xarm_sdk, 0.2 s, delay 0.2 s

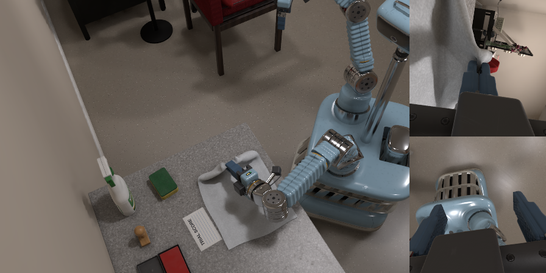R 424 -202 961, 0 0 -100, 0 -100 0, 94. L 417 546 987, 78 -54 -30, 21 -23 95, 5. Camera 166 1154 2188, 26 -48 -84, -94 -34 -10
right.set_servo_cartesian([424.5, -201.8, 961.2, 179.9, 0.1, 0.0])
right.set_gripper_position(850)
left.set_servo_cartesian([416.9, 546.0, 987.1, 107.4, -3.8, 54.2])
left.set_gripper_position(45)

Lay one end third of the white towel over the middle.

right.set_servo_cartesian([424.5, -201.9, 961.2, 180.0, 0.0, 0.0])
left.set_servo_cartesian([400.2, 563.8, 983.9, 100.1, -2.3, 54.0])
left.set_gripper_position(36)
